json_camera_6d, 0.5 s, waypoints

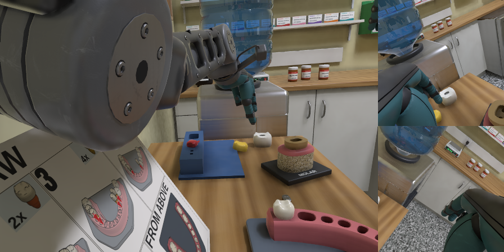R 433 -221 534, 8 95 29, 7 -30 95, 96, tips 15 -12 123, 21 106 124, 4 106 125, -13 107 122. L 159 -33 622, 37 85 37, -27 48 -83, 32, tips 15 -14 124, 15 -79 126, 6 -44 74, -10 -40 66. Base. Camera 323, -8 -95 -29
{"right": {"position": [0.433, -0.221, 0.534], "rotation": [-0.995, 0.053, 0.086, 0.067, -0.296, 0.953], "gripper": 0.096, "thumb": [0.015, -0.012, 0.123], "index": [0.021, 0.106, 0.124], "middle": [0.004, 0.106, 0.125], "ring": [-0.013, 0.107, 0.122]}, "left": {"position": [0.159, -0.033, 0.622], "rotation": [0.886, -0.209, -0.415, -0.275, 0.484, -0.831], "gripper": 0.032, "thumb": [0.015, -0.014, 0.124], "index": [0.015, -0.079, 0.126], "middle": [0.006, -0.044, 0.074], "ring": [-0.010, -0.040, 0.066]}, "base": [0.000, 0.000, 0.000]}

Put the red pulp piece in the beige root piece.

{"right": {"position": [0.433, -0.221, 0.534], "rotation": [-0.995, 0.054, 0.087, 0.067, -0.296, 0.953], "gripper": 0.096, "thumb": [0.015, -0.012, 0.123], "index": [0.021, 0.106, 0.124], "middle": [0.004, 0.106, 0.125], "ring": [-0.013, 0.107, 0.122]}, "left": {"position": [0.072, -0.027, 0.645], "rotation": [0.859, -0.511, 0.033, 0.287, 0.427, -0.858], "gripper": 0.032, "thumb": [0.015, -0.013, 0.124], "index": [0.015, -0.079, 0.126], "middle": [0.006, -0.044, 0.075], "ring": [-0.010, -0.040, 0.067]}, "base": [0.000, 0.000, 0.000]}
